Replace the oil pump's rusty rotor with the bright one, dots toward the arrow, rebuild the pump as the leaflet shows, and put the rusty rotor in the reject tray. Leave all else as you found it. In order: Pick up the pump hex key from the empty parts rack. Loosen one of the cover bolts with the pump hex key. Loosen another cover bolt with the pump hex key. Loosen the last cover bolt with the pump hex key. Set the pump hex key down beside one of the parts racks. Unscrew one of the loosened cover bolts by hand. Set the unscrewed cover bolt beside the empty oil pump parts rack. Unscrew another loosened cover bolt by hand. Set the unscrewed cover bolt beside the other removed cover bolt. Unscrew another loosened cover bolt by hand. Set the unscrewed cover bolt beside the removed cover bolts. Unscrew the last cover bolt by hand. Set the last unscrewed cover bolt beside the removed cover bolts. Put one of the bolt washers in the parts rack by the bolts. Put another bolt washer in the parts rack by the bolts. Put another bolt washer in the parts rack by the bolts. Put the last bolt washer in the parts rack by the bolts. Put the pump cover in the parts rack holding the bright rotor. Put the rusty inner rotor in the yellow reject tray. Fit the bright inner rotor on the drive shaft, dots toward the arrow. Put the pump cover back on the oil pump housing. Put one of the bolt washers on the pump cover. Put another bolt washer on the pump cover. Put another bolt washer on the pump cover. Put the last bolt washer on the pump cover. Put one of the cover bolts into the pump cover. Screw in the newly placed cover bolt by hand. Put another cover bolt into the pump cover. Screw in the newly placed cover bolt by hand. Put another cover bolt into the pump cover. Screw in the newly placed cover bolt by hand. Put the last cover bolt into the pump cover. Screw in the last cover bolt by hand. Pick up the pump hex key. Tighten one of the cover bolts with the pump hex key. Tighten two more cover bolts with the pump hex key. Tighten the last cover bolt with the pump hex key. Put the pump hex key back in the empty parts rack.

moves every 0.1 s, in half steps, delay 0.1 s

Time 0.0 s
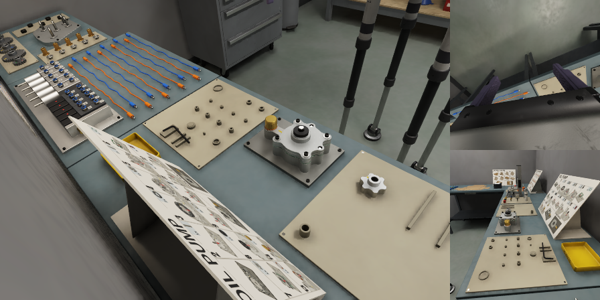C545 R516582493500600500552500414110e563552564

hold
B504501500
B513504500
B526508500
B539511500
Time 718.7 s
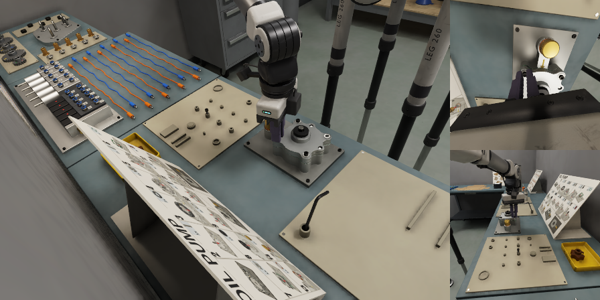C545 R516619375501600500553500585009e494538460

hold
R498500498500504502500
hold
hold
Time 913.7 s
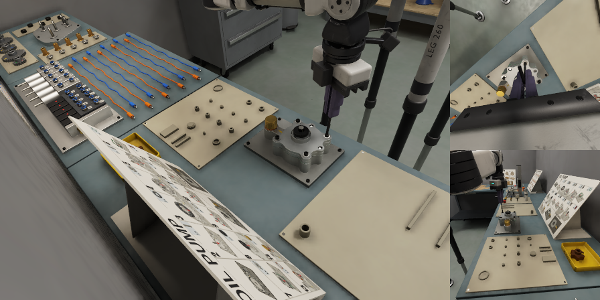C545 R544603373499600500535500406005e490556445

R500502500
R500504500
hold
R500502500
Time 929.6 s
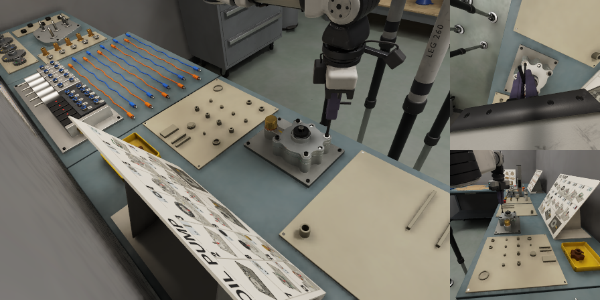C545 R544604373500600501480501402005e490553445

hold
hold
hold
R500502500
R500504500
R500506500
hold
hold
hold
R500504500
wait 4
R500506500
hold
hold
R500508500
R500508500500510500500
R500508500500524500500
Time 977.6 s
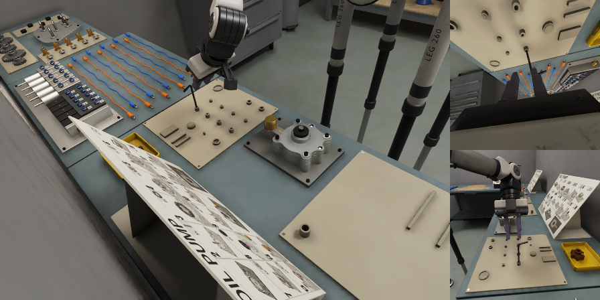C545 R470609423456580542429498429027e501535485

R496512498510474510500
R490514502508476510500
R486514505504480506500
R488510504502486504500
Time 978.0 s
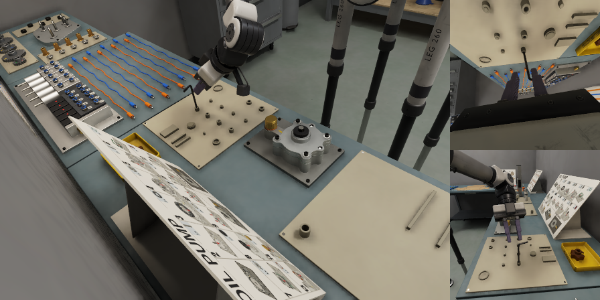C545 R469611423442572538445500416027e501533484

R494506504
hold
R500500500500500500500
hold
R498502500
R496504502
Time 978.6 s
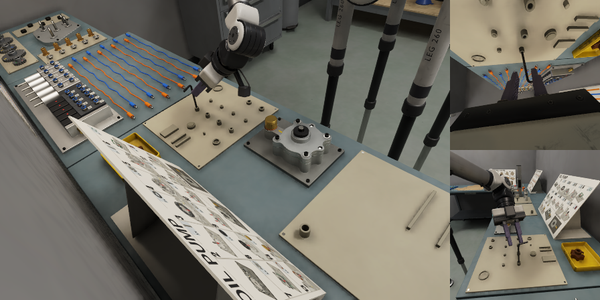C545 R467613424439571535451500413027e502533485

R494508502
R490514506
R486518509
R486516509
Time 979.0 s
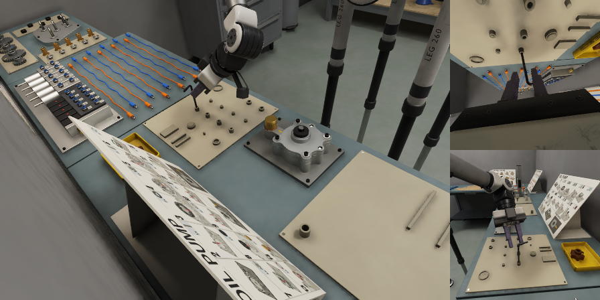C545 R466615424439571535451500413027e502534486

R486514507
R490512506
R492508504
R496504502
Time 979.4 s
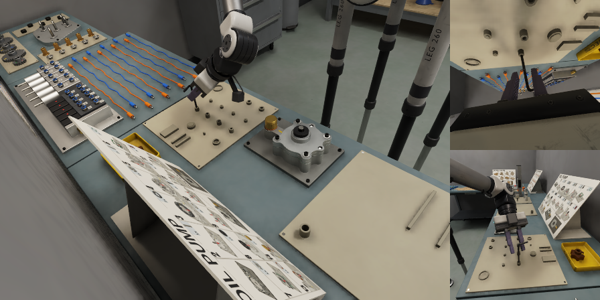C545 R463618426439571535451500413027e502536487

R500502500500498500500
hold
hold
R500500500500500500474
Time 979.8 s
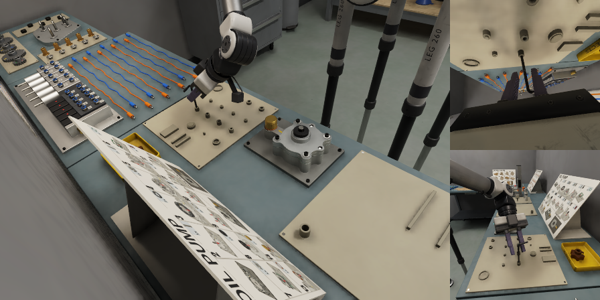C545 R463619426438571534451500413027e502536487

hold
hold
hold
hold
hold
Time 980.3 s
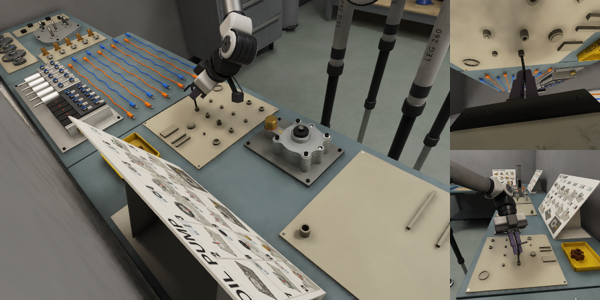C545 R463619426439571535451500413005e502536487

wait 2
R500482500
R500466498e510488510
R498464494494502494500e509508522
R496474490489506486500e505528530
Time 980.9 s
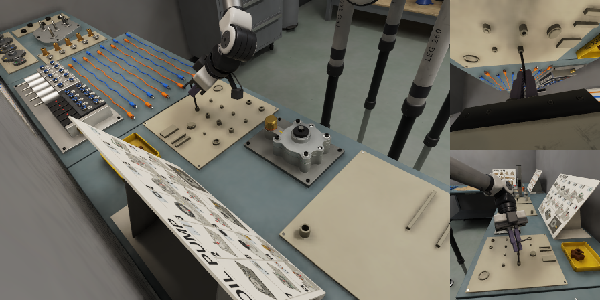C545 R463615426439571535451500413005e503534488

R492486488485508479500
R491498484481510475500
R491502482479510475500
R491504482479510475500
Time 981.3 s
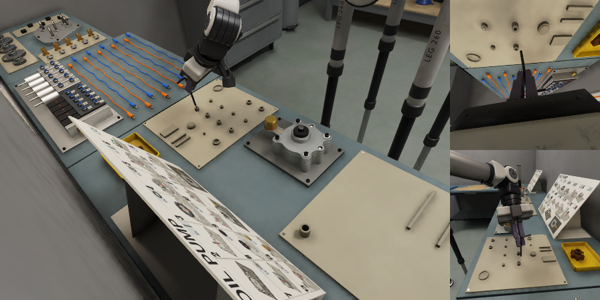C545 R461611423452583529446498416005e504540493

R491504482479510473500
R491502482479508473500
R491500480479508475500
R491498480481510475500
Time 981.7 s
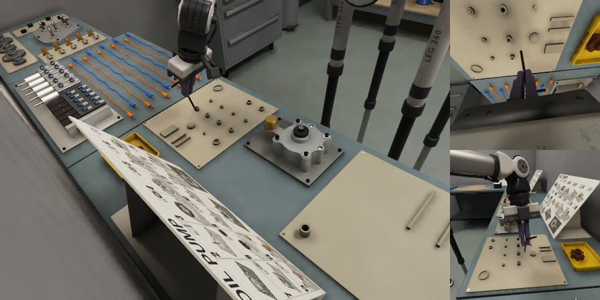C545 R459612419471594518440497420005e503545495

R491498480481510473500
R493500480479510473500
R491500478479510475500
R491500478481508475500
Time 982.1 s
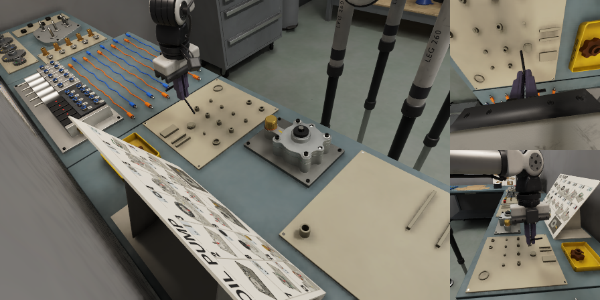C545 R458612415492600505433498425005e502551494

R493504480479508475500
R495510480477510477500
R493514480475510479500
R493516478473510479500
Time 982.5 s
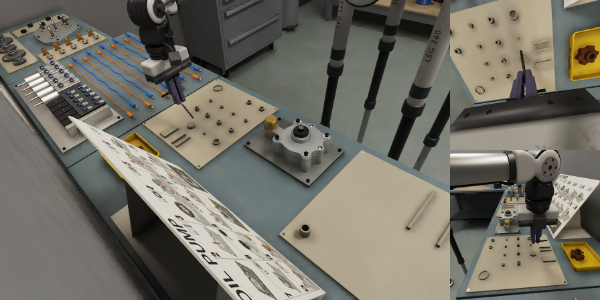C545 R456613411511599489428500430005e500559493

R493518480473510479500
R493516480475508479500
R495514480475508479500
R495514480475510479500
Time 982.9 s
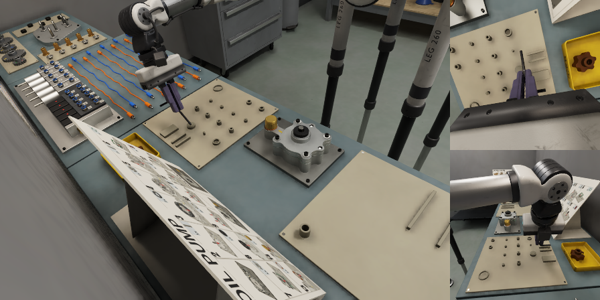C545 R455616406525592469423499436005e500569492

R493514482473510479500
R493516482475508481500
R495528484479508483500
R496538488484506487500
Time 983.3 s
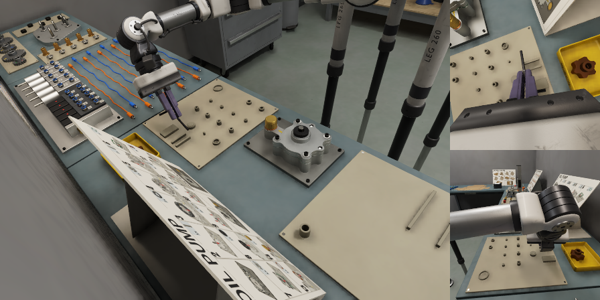C545 R453619402536579450419499441005e500579491

R496540494488504492500
R498534498494502496500
R500520500
hold
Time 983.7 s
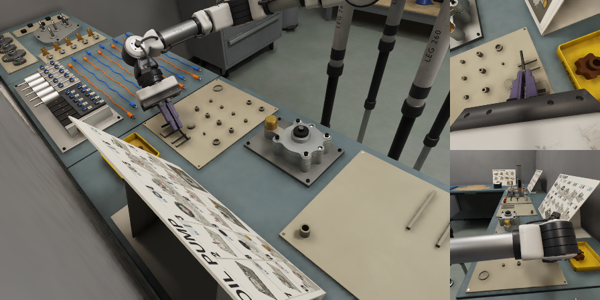C545 R453627400539571442417500444005e501587490

R500500500500500500500
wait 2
R502502500
hold
R502504500
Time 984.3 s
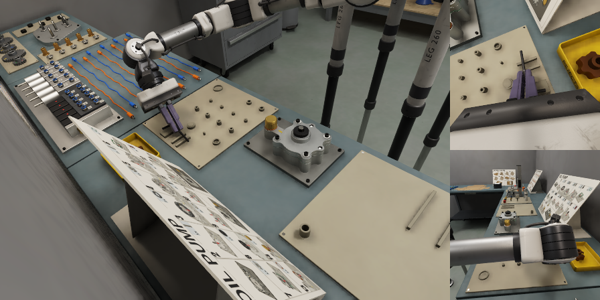C545 R453628400539571442417500444005e502588490

R500504500
R500504502
R500504502
R500504500
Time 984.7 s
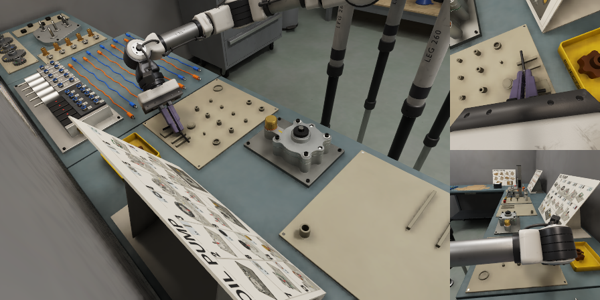C545 R453629400539571442417500444005e502588490

R500504500
hold
R500500500
hold
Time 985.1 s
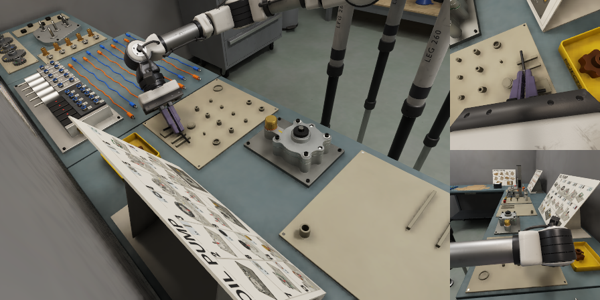C545 R453630400539571442417500444005e502589490

hold
hold
hold
hold
R500500500500500500515
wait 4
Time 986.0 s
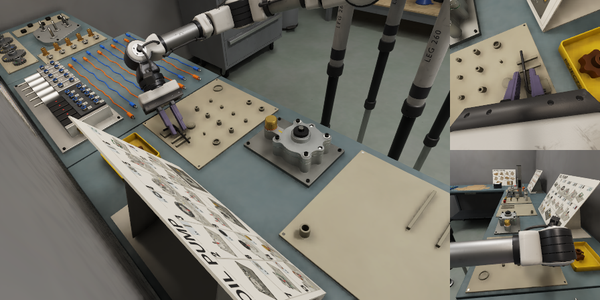C545 R453630400539571442417500444020e502589490

hold
R500488502
R500474506
R498460508
R496456510
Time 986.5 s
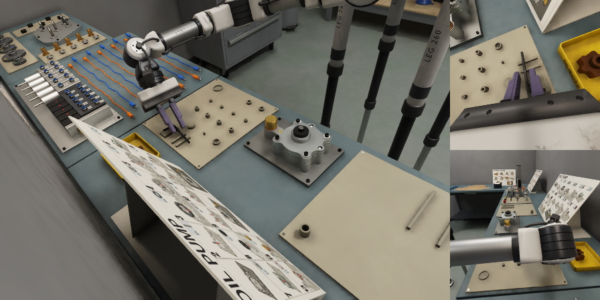C545 R453627401539571442417500444020e502587490

R496462510
R498472506
R500484504
hold
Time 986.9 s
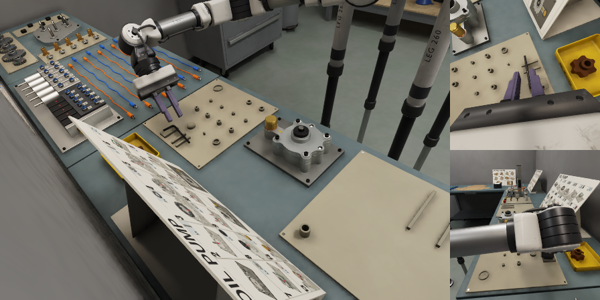C545 R452619403539571442417500444020e501584492

hold
hold
R502496508502496504540
R507488516506492508540
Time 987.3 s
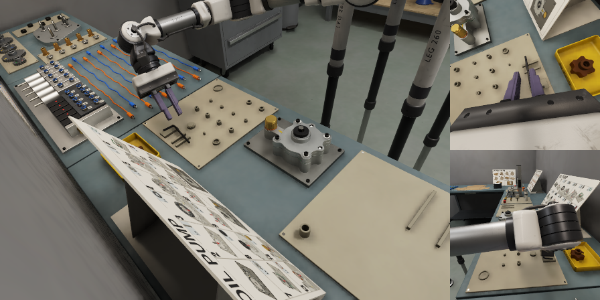C545 R453618403539571442417500444020e501583492

R513478526511486514540
R519472535515482517540
R522468541517480521540
R522466543517478521540
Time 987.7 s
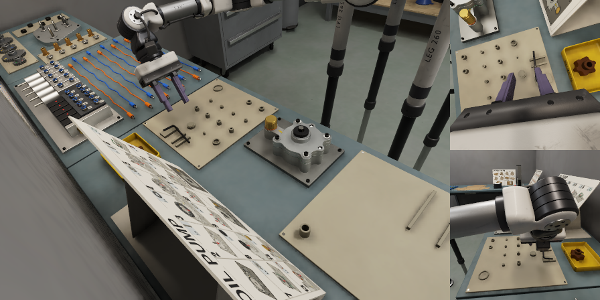C545 R456613410537580453424496435048e502578495

R522466543517478521540
R520466541517478521540
R520464541517478521536
R520462543517478521500
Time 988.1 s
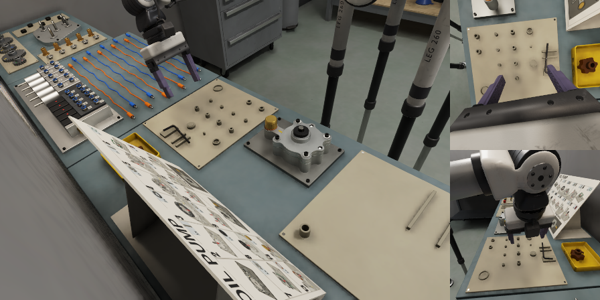C545 R460606419528591469437493422096e505568501

R520462543517478521500
R518462541517478521500
R518462541519478521500
R517462539517480521500
